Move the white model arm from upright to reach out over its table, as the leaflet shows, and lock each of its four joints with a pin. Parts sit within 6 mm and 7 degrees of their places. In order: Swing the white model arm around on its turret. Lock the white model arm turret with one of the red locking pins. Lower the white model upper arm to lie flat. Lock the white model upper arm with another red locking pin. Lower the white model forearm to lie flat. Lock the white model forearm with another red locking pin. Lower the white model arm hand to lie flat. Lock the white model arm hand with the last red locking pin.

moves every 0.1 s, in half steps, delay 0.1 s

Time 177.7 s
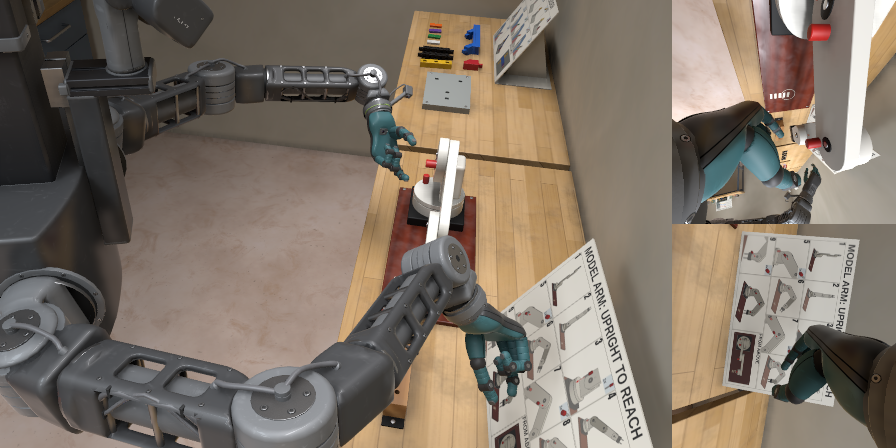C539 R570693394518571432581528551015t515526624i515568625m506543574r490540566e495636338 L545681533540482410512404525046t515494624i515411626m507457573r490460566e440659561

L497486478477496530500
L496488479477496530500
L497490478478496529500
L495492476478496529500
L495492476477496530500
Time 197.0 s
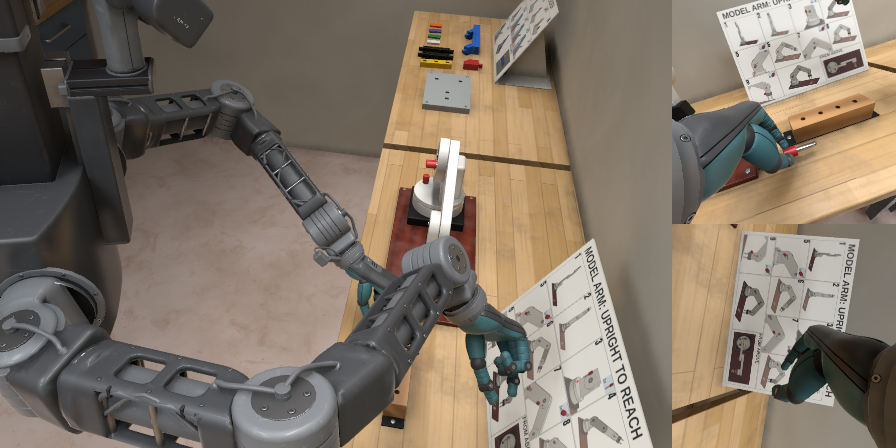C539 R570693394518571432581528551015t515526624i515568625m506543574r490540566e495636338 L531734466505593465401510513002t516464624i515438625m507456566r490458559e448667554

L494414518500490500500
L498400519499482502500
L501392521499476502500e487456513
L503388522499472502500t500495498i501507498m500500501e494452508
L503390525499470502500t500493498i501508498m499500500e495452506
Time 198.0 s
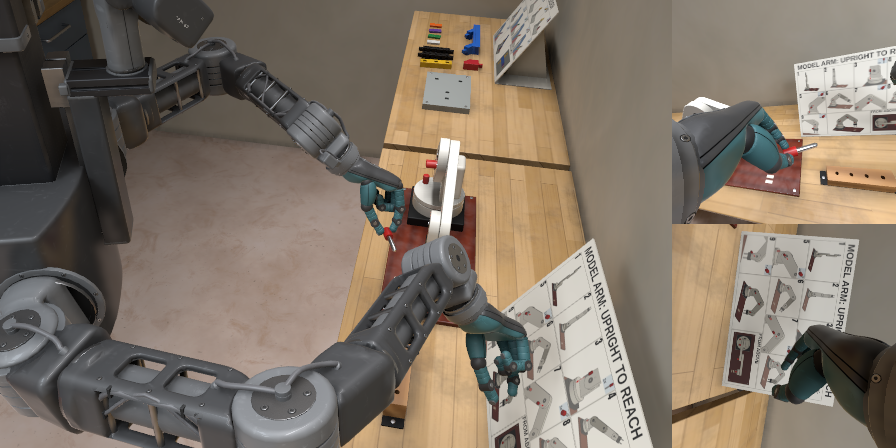C539 R570693394518571432581528551015t515526624i515568625m506543574r490540566e495636338 L531681479518593468405508469001t515464624i516440625m507455564r490457557e443645560

L503450530500462503500e510466490
L504462531500462503500i500504499
L503476532499460504500t499502502i499497502m500502511r500503510
L501492531498460503500
L503508530499462502500i500499502
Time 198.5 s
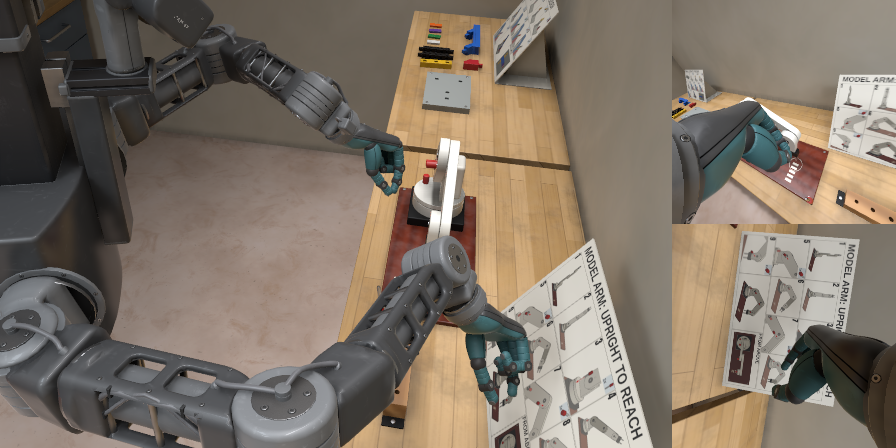C539 R570693394518571432581528551015t515526624i515568625m506543574r490540566e495636338 L532668488526593474422505437000t515458622i516445624m507456565r490458558e446638557

L503522530500462503500t500498501i500502501
L503534530500462503500i500504500
L503530520499474502500i500506499
Lt501496498i501506498
Lt501491497i502510497m500500497r500500497
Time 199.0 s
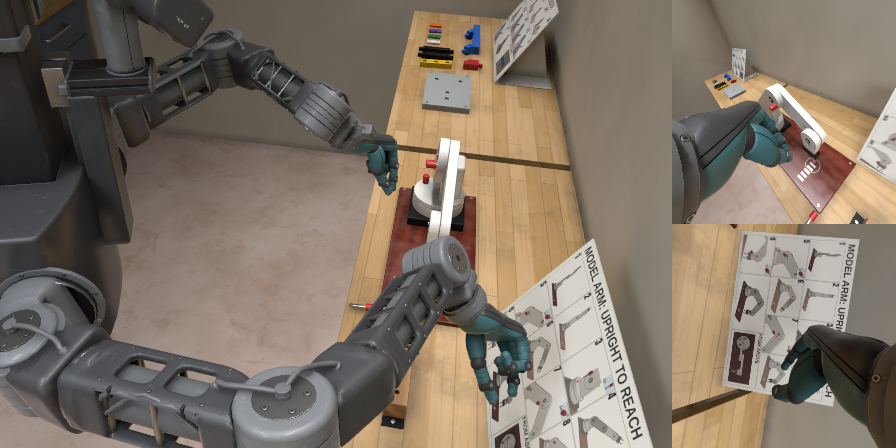C539 R570693394518571432581528551015t515526624i515568625m506543574r490540566e495636338 L533673495531593482447502415000t515458625i516446626m507457574r490460566e449640555

L500500500500500500500t501495498i501505498
Lm500500497
Lm500500497r500500497 B499499503
Li500504499r500499498 B499497510
Lr500499498 B498494520
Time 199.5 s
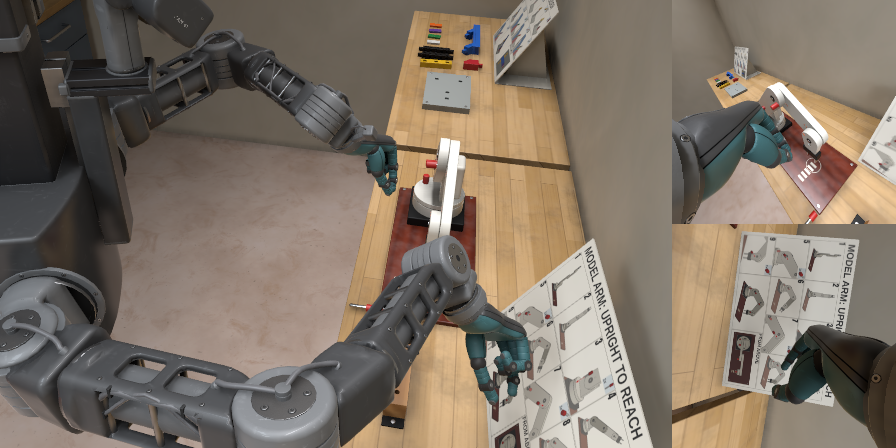C539 R570693394518571432581528551015t515526624i515568625m506543574r490540566e496636338 L533673496532593483447502415000t515458624i517447625m507457570r490459563e449640555

Lt500496499i501504499 B497492529
B496489538
Lm500499499 B494486547
B492484555
B491482561
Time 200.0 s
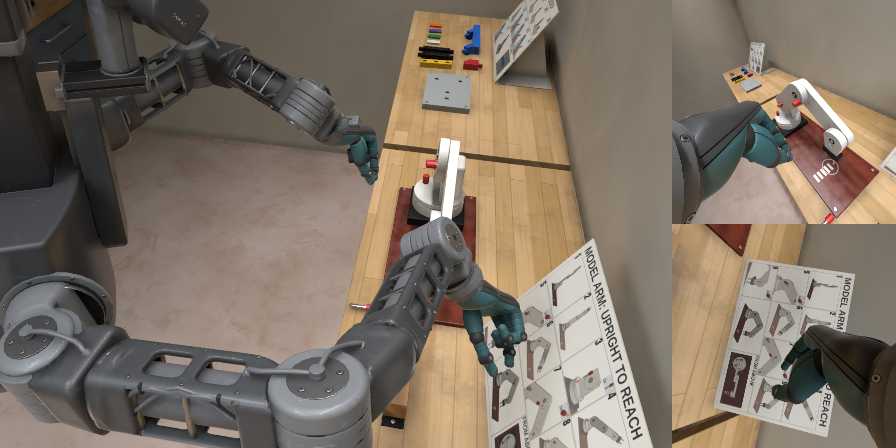C539 R572693409526571435575528560015t515526624i515568625m506543574r490540566e505636345 L523673506534593486458502409000t515458624i517447626m507456569r490459561e433640554

B489480567
Li500503499 B487479572
Lt500496498 B485479576
B483479579
B481479581
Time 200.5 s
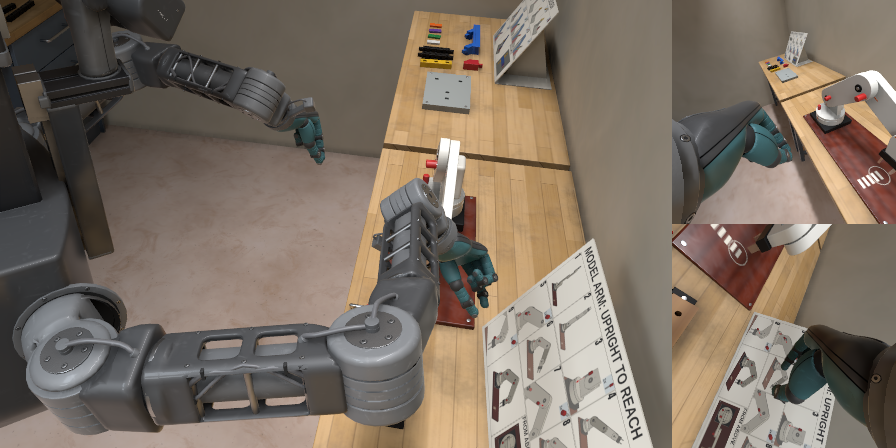C539 R567693441542571443557528577015t515526624i515568625m506543574r490540566e519636362 L495673522536593495482502402000t515458624i517447626m507456568r490459561e396640546

Lt501497499 B480480582
B479481582
B478483580
Li501503499 B478485577
B479487574
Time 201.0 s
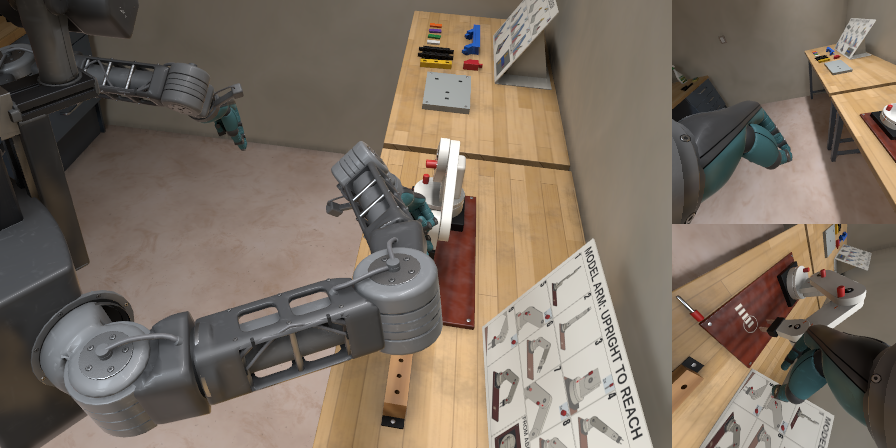C539 R548693476557571458531528591015t515526624i515568625m506543574r490540566e525636386 L455673531536593506513502401000t515458624i516447626m507456568r490459561e352640525

B480489569
B481492563
B483494556
B485495549
B488496541
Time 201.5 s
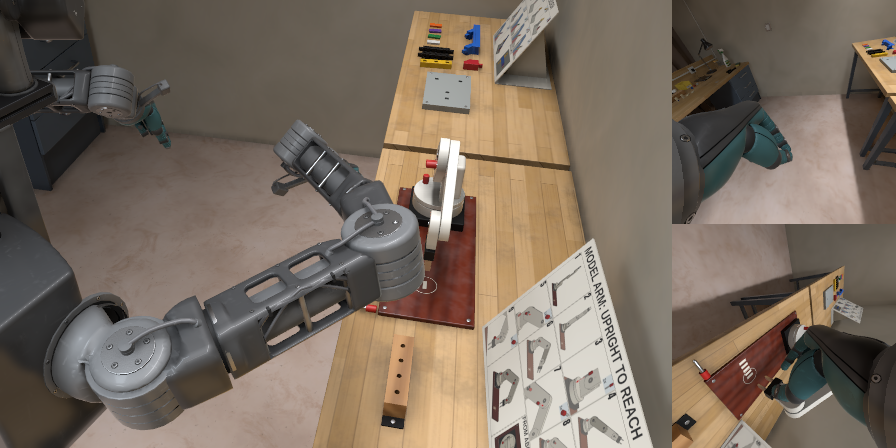C539 R520693500565571474507529596015t515526624i515568625m506543574r490540566e522636407 L417673530533593515537502407000t515458624i517447626m507456568r490459561e320640498

B490497532
B493499523
B496499514
hold
hold
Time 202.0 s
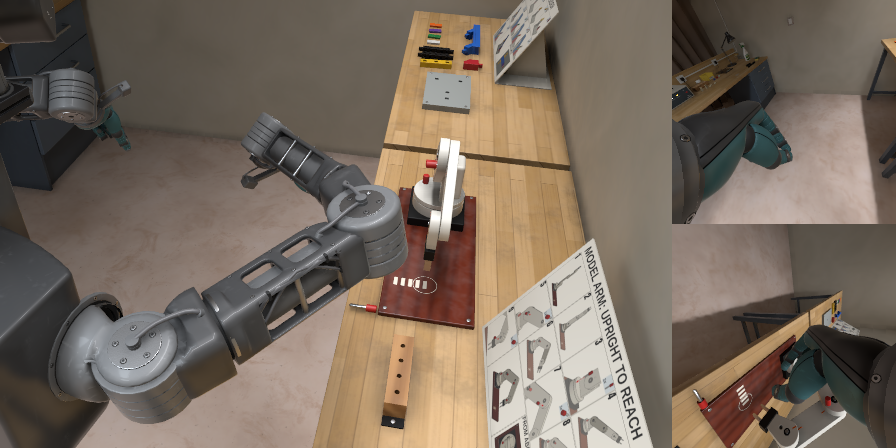C539 R506693508568571481497528596015t515526624i515568625m506543574r490540566e518636416 L400673527531593519547502412000t515458624i517447626m507456568r490459561e307640485

hold
hold
hold
R511512488504504511500t500499500i500501500
R520526477509510522500
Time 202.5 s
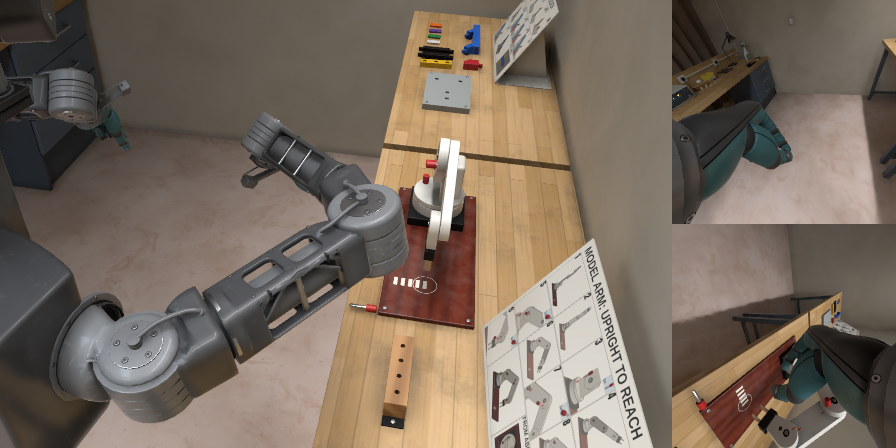C539 R506693508568571481497528596015t515526624i515568625m506543574r490540566e518636416 L400673527531593519547502412000t515458624i517447626m507456568r490459561e307640485

R529534469511512528500
R530536467511512531500
R531540469513514533500
R531538469513514533500
R533538467513512533500
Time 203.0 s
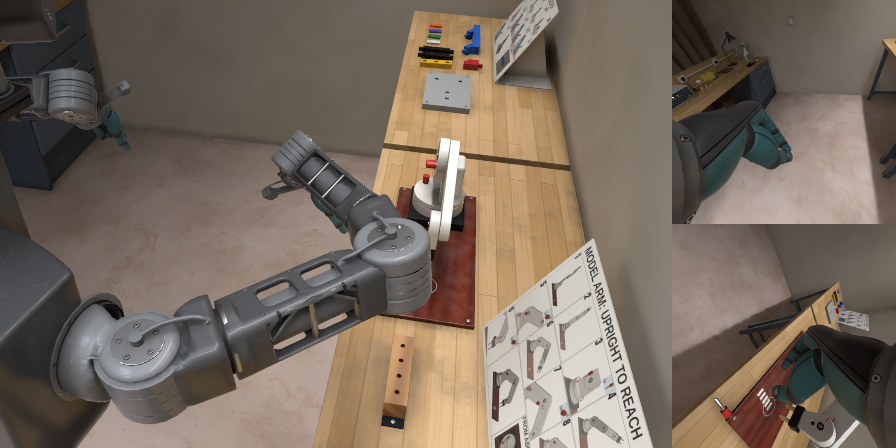C539 R513702501546587483501518598017t515525624i515569625m506543574r490540566e527642403 L400673527531593519547502412000t515458624i517447626m507456568r490459561e307640485

R535538467513514530500
R533538467513514530500
R533538467513512533500
R534540465513512533500
R534540465511514531500
